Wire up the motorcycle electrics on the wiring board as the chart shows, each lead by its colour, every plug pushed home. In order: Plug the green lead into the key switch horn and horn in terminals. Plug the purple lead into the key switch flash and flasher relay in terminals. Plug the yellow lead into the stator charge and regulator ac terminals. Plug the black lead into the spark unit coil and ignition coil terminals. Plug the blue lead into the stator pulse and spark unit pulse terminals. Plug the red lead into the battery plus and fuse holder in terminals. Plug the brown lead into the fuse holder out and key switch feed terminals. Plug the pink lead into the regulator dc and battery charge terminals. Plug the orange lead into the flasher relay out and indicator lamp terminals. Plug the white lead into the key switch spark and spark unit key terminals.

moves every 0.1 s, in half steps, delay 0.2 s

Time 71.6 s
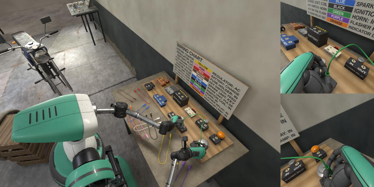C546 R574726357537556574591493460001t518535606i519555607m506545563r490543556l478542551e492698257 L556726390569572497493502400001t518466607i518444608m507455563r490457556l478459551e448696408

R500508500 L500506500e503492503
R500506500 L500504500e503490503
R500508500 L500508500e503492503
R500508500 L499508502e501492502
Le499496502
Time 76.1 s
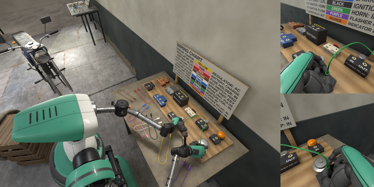C546 R575731356534570562591491460002t521535606i519558608m506545563r490543556l478542551e495698261 L557730390569573497493503400002t518466605i518442609m507455563r490457556l478459551e449692408

R479462471t499495500i499506499m500499502r500499501l500499501 L463464498t500503500i500497500
R472444472501500498500t497493500i498508500m500499505r500499502l501497503 L460448495501502498500t500500499i500496499m500501504r500501502l500501502e488484538
R468424473m500498507r500498506l500499504 L459426491t500499500m500501507r500500504l501502505e492472537
R465410476498496501500m500499507r500499504l501498504 L460412487504506501500t500500501m500501507r500501504l500501504e494466536
R463406469486488505500t499499500m500500506r500498504l501499505 L465416482509522505500i499500500m500500506r500503504e492466537
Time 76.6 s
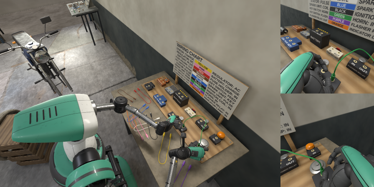C546 R570722350536569562591490459012t519528606i518566607m506544567r490542558l478540553e493694254 L550721389570572497493503400007t517469605i518437608m507456565r490458557l478459552e447690415

R463406459476480506500r500498503 L478430482516538509500m500500504r500502504l500500502e487464542
R466416449467474508500r500499503l500500503 L490452483522548510500m500500503r500501505
R465432445460468510500 L498472483522552512500
R467444446458464511500r500501502l500500501 L504486485522552512500l501500502
R470452448455462513500 L508490488522552512500
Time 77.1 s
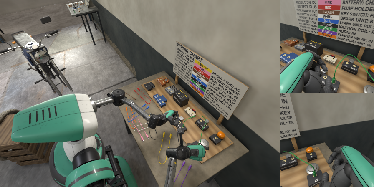C546 R560699338522583551597488478014t518526606i517567607m506544574r490539564l479539559e490679243 L544704384562577487462515409008t517469607i518436608m507457574r490460565l478460557e443681426

R472456449455464513500 L509494488524552511500e487476525
R472458449458466511500 L509492488522552510500l500500501e487472524
R473466455462470510500 L508494486522552510500e489476518
R476474465469474508500 L506492485522552512500e492478512
R484480475478482506500 L506494485522552510500e495476509
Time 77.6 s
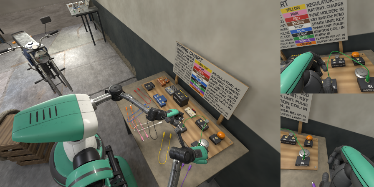C546 R552689324503598521599495510014t518526606i517568607m506544574r491540566l479539559e488672240 L546703380545587479424525439008t517470607i518436608m507457574r490460566l478460559e440675432

R488488482484488504500 L508494488522552510500
R494492492491494502500 L508492486522552510500l501501501
L509492484522552512500
L507492483522554512500
L508492486522554512500
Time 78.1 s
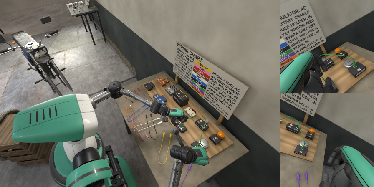C546 R549686320499600509598499521014t518526606i517567607m506544574r491540566l479539559e489671240 L547701376526594480404523484008t517470607i518436608m507457574r490460566l479461560e441669432

L509492484522552510500
L507494483522552510500
L505496483524552511500
L507496483522550510500
L506496485520544510500
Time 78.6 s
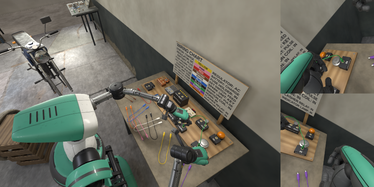C546 R549687320499600509598499520014t518526606i517567607m506544574r491540566l479539559e489671240 L548700373509599491406512532008t517470607i518436608m507457574r490460566l479461560e446667424

L505496489517536507500
L504496493512526503500
L502498494508518502500
hold
L501500498502504501500
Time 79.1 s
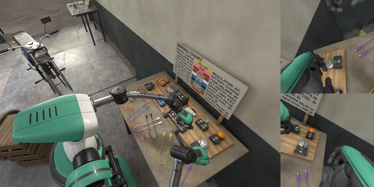C546 R549687320499600509598499520014t518526606i517567607m506544574r491540566l479539559e489671240 L549699370502600502419501559008t517470607i518436608m507457574r490460566l479461560e452665413

hold
hold
hold
B499498500
B497492500
B493483500
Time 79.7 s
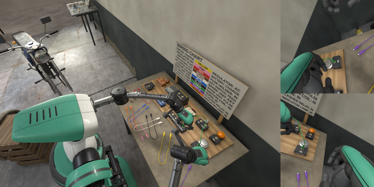C546 R549687320499600509598499520014t518526606i517567607m506544574r491540566l479539559e489671240 L549700370502600503420500560008t517469607i518436608m507457574r490460566l479461560e452665412

L500498494 B490474500
B486466500
B484460500
B482456500
B482454500
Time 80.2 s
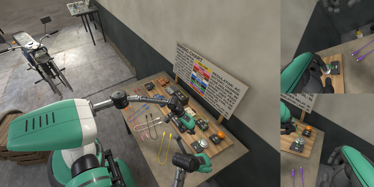C546 R550687308499600509598499520014t518526606i517568607m506544574r491540566l479539559e490671225 L550700358502600502420500560008t517470607i518436608m507457574r490460566l479461560e453665397

B482454500
B483456500
B484460500
B486466500
B489474500
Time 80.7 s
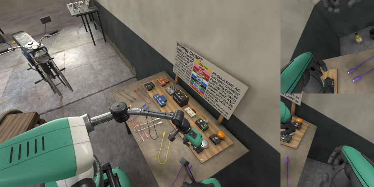C546 R552687285499600509598499520014t518526606i517567607m506544574r491540566l479539559e492671206 L552699335502600503420500560008t517469607i518436608m507457574r490460566l479461560e455665377

B493483500
B497492500
hold
hold
hold
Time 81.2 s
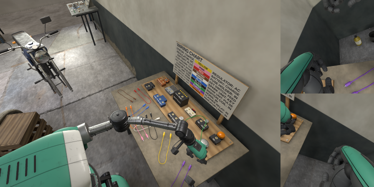C546 R553687272499600509598499520014t518526606i517567607m506544574r491540566l479539559e493671193 L553699322502600503420500560008t517469607i518436608m507457574r490460566l479461560e456665365

hold
hold
hold
hold
L499516502
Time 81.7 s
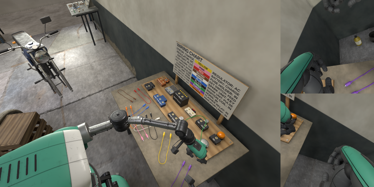C546 R553687273499600509598499520014t518526606i517567607m506544574r491540566l479539559e493671193 L553699323502600503420500560008t517469607i518436608m507457574r490460566l479461560e456665365

L498536501
L498562501
L499576502
L501588502
L501590502
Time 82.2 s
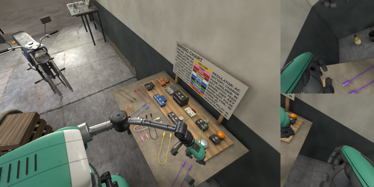C546 R553687273499600509598499520014t518526606i517567607m506544574r491540566l479539559e493671193 L553706323502600503420500560008t517469607i518436608m507457574r490460566l479461560e456668366

L499580502500498500500
L498564501e496526501
L497546503e498516501
L498532501e498512501
L499518502
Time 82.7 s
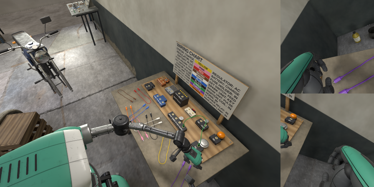C546 R553687273499600509598499520014t518526606i517567607m506544574r491540566l479539559e493671193 L553728324502600503420500559008t517469607i518436608m507457574r490460566l479461560e455679366

L500506500
hold
hold
hold
hold
L490500508
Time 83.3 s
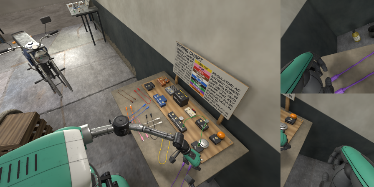C546 R553687273499600509598499520014t518526606i517567607m506544574r491540566l479539559e493671193 L553731324502600503420500559008t517469607i518436608m507457574r490460566l479461560e455680366

L479500515
L470500525
L468500527
L471500523
L479500517
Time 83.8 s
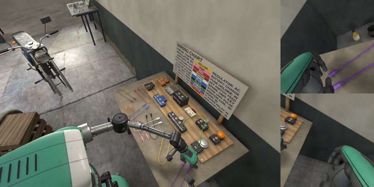C546 R553687273499600509598499520014t518526606i517567607m506544574r491540566l479539559e493671193 L548731328502600503419500559008t517469607i518436608m507457574r490460566l479461560e451681374

L489500509
hold
hold
hold
hold
L500516500
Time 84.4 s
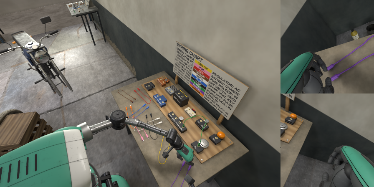C546 R553687273499600509598499520014t518526606i517568607m506544574r491540566l479539559e493671193 L545731330502600503420500559008t517469607i518436608m507457574r490460566l479461560e449682377

L500532500
L498544499500498500500
L498540499
L498532499
L499522502e501502498
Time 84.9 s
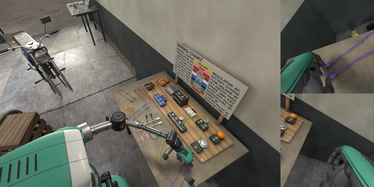C546 R553687273499600509598499520014t518526606i517567607m506544574r491540566l479539559e493671193 L545739330502600503419500559008t517469607i518436608m507457574r490460566l479461560e448685376

L495514505
L488506507
L485506508
L490506506
L495508505
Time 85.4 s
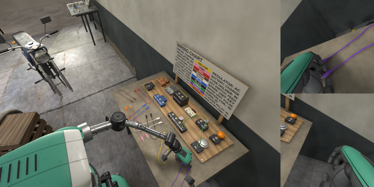C546 R553687273499600509598499520014t518526606i517568607m506544574r491540566l479539559e493671193 L544742331502600503419500559008t517470607i518436608m507457574r490460566l479461560e448686377

L498508501
hold
hold
hold
Lt500495500i501505500
hold
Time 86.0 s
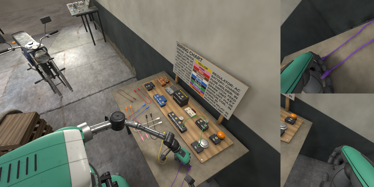C546 R553687273499600509598499520014t518526606i517567607m506544574r491540566l479539559e493671193 L543744332502600503419500559008t517469607i518437608m507457574r490460566l479461560e446687379

Li500505500
Lt500499500
Lt501496497i501506497m500500499r500500499l500499499
Lt502489493i503512493m500500497r500500497l500500497
Lt502484489i503516489
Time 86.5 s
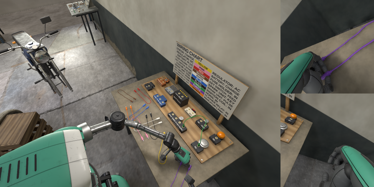C546 R553687273499600509598499520014t518526606i517567607m506544574r491540566l479539559e493671193 L543744332502600503419500559001t517465606i518442607m507457574r490460566l479461560e446687379

Lt502485491i502514491m500500497r500500497l501500497
Lt502484491i501516491m500500497r500500497
Lm500500497l501499498
Lm500500497r500500497l500500498
Lm500500497l500500498
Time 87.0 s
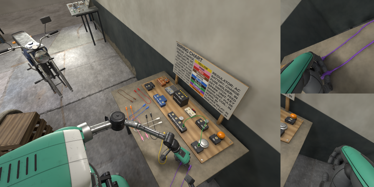C546 R553686273499600509598499520014t518526606i517567607m506544574r491540566l479539559e493671193 L543744332502600503419500559000t517463605i519443607m507457569r490460561l479461555e446687379

Lm500500497r500499497l500500498
Rt500502500i500498500
Ri500497499 L500492500i504516490m500499498r500499498l500499498
Ri500499500 L500480500
Rt500503499i501497499 L500462500501500498500
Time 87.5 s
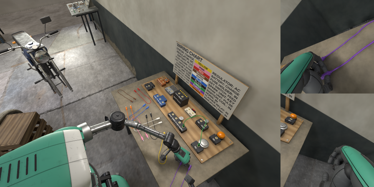C546 R553687273499600509598499520013t518527606i517566607m506544574r491540566l479539559e493671193 L543744332502600503419500559000t517463605i519443607m507457565r490459558l479460553e446687379

Rt500507498i501494498m500500497r499500498l500501498 L496450501500500492500m500499499r500499499l500499499
Rt499500500i500499500m500500501r499500500l501500500 L491436502501500482500
Rt499498501i499503501r500500501l500500501 L488428505502502471500
Rt500496502 L486420507500502461500i504516489r499498499
L483416508500502454500e449484557
